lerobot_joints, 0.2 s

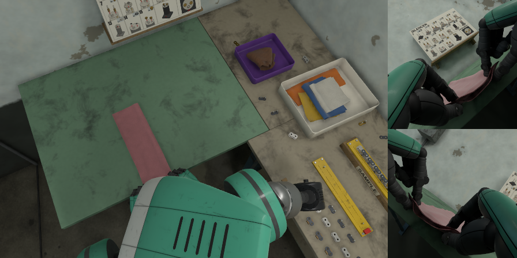R joints -13 50 -55 117 -108 -36 127, 296 -46 829, 65 41 -64, 54 34 77, 0, tips 15 39 125, 16 54 126, 6 44 72, -10 40 63, -21 39 57. L joints -43 8 -14 117 -48 22 40, 296 41 830, 65 -40 -65, -55 34 -76, 0, tips 15 -38 125, 16 -53 126, 6 -44 72, -10 -40 64, -21 -39 58. Torso joints 313. Base. Camera -14 -11 2042, 35 -17 -92, -44 -90 0
{"right_j1.pos": -13.3, "right_j2.pos": 49.9, "right_j3.pos": -54.7, "right_j4.pos": 117.1, "right_j5.pos": -108.4, "right_j6.pos": -36.3, "right_j7.pos": 127.4, "right_grip.pos": 0, "right_thumb_x.pos": 15.2, "right_thumb_y.pos": 38.9, "right_thumb_z.pos": 125.2, "right_index_x.pos": 16.2, "right_index_y.pos": 54.3, "right_index_z.pos": 126.1, "right_middle_x.pos": 6.4, "right_middle_y.pos": 43.7, "right_middle_z.pos": 72.0, "right_ring_x.pos": -9.9, "right_ring_y.pos": 40.2, "right_ring_z.pos": 63.4, "right_little_x.pos": -21.3, "right_little_y.pos": 39.1, "right_little_z.pos": 57.3, "left_j1.pos": -43.4, "left_j2.pos": 8.4, "left_j3.pos": -13.6, "left_j4.pos": 117.4, "left_j5.pos": -47.9, "left_j6.pos": 22.0, "left_j7.pos": 40.2, "left_grip.pos": 0, "left_thumb_x.pos": 14.9, "left_thumb_y.pos": -38.4, "left_thumb_z.pos": 125.4, "left_index_x.pos": 16.3, "left_index_y.pos": -52.9, "left_index_z.pos": 126.0, "left_middle_x.pos": 6.2, "left_middle_y.pos": -43.7, "left_middle_z.pos": 71.9, "left_ring_x.pos": -9.8, "left_ring_y.pos": -40.1, "left_ring_z.pos": 63.9, "left_little_x.pos": -21.4, "left_little_y.pos": -39.2, "left_little_z.pos": 58.0, "t1.pos": 312.6, "forward.pos": 0.0, "left.pos": 0.0, "turn_left.pos": 0.0}

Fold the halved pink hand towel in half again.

{"right_j1.pos": -14.0, "right_j2.pos": 50.4, "right_j3.pos": -54.8, "right_j4.pos": 117.9, "right_j5.pos": -108.4, "right_j6.pos": -36.7, "right_j7.pos": 126.9, "right_grip.pos": 0, "right_thumb_x.pos": 15.3, "right_thumb_y.pos": 47.1, "right_thumb_z.pos": 122.7, "right_index_x.pos": 17.4, "right_index_y.pos": 45.9, "right_index_z.pos": 123.3, "right_middle_x.pos": 6.4, "right_middle_y.pos": 43.7, "right_middle_z.pos": 68.9, "right_ring_x.pos": -9.9, "right_ring_y.pos": 40.2, "right_ring_z.pos": 61.5, "right_little_x.pos": -20.3, "right_little_y.pos": 39.1, "right_little_z.pos": 55.8, "left_j1.pos": -44.2, "left_j2.pos": 9.0, "left_j3.pos": -13.9, "left_j4.pos": 118.1, "left_j5.pos": -46.3, "left_j6.pos": 21.7, "left_j7.pos": 38.7, "left_grip.pos": 0, "left_thumb_x.pos": 15.8, "left_thumb_y.pos": -47.3, "left_thumb_z.pos": 122.2, "left_index_x.pos": 18.1, "left_index_y.pos": -45.2, "left_index_z.pos": 123.2, "left_middle_x.pos": 6.2, "left_middle_y.pos": -43.7, "left_middle_z.pos": 69.0, "left_ring_x.pos": -9.9, "left_ring_y.pos": -40.1, "left_ring_z.pos": 60.9, "left_little_x.pos": -20.3, "left_little_y.pos": -39.1, "left_little_z.pos": 56.4, "t1.pos": 311.7, "forward.pos": 0.0, "left.pos": 0.0, "turn_left.pos": 0.0}
